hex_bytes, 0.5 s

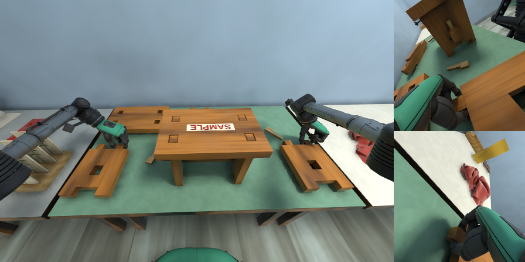R 513 496 427, 1 97 -25, 100 0 3, 12, tips 15 27 124, 16 66 125, 7 43 71, -10 40 64, -21 39 58. L -346 499 400, 0 99 -15, -100 -1 -3, 12, tips 15 -27 124, 19 -65 126, 6 -43 71, -10 -41 63, -21 -39 57. Base. Head 0 39. Camera 1331, 0 70 71, 100 0 0

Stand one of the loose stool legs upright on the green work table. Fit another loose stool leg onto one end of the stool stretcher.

7197FF67C7FC8C7816FFF8008008008008008007FD8047BC8027FF7BF7FB80B7D48AE7FD6687FC83F801FFF8267FD8008008008008017FF7C38027F77C57F47F07D1800800800800800
